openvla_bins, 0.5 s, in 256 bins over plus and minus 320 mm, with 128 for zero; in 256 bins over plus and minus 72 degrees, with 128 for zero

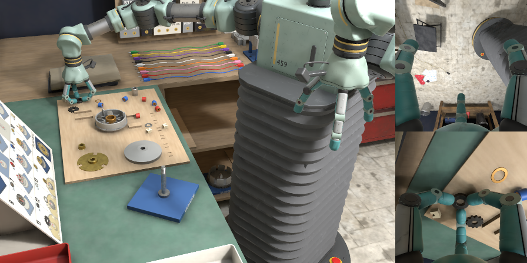R -440 -114 1649, -2 84 54, 45 49 -74, 23, tips 0 -21 132, 17 9 132, -16 9 132. L 276 -21 904, -2 84 54, -73 -38 57, 142, tips 0 82 147, 71 -41 147, -71 -41 147. Base. Camera 1601, 2 -84 -54

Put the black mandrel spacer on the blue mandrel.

128 124 126 128 128 128 15 128 130 127 126 127 127 130 127 127 128 128 128 128 128 128 255 128 128 128 128 128 128 128 128 128 128 128 128
